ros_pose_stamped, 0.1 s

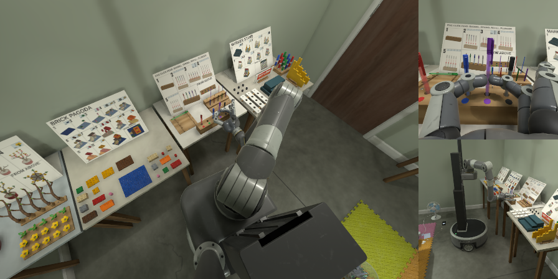R 603 -226 883, 98 16 8, 16 -99 0, 1, tips 0 -14 157, 30 109 169, 0 10 161, -30 100 174. Base. Head -25 60. Camera 0 128 1705, 45 -21 -87, -42 -91 0
pose: {position: {x: 0.6029, y: -0.2255, z: 0.8829}, orientation: {x: -0.676, y: -0.054, z: -0.732, w: 0.060}}
gripper: {position: 0.0008}
thumb: {thumb_x: 0.0000, thumb_y: -0.0136, thumb_z: 0.1566}
index: {index_x: 0.0303, index_y: 0.1094, index_z: 0.1694}
middle: {middle_x: 0.0000, middle_y: 0.0105, middle_z: 0.1608}
ring: {ring_x: -0.0303, ring_y: 0.1000, ring_z: 0.1742}
base: {forward: 0.0000, left: 0.0000, turn_left: 0.000}
head: {pan: -0.436, tilt: 1.046}

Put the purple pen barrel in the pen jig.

pose: {position: {x: 0.6030, y: -0.2256, z: 0.8777}, orientation: {x: -0.677, y: -0.054, z: -0.732, w: 0.060}}
gripper: {position: 0.0000}
thumb: {thumb_x: 0.0000, thumb_y: -0.0104, thumb_z: 0.1554}
index: {index_x: 0.0303, index_y: 0.1109, index_z: 0.1686}
middle: {middle_x: 0.0000, middle_y: 0.0066, middle_z: 0.1588}
ring: {ring_x: -0.0303, ring_y: 0.1004, ring_z: 0.1737}
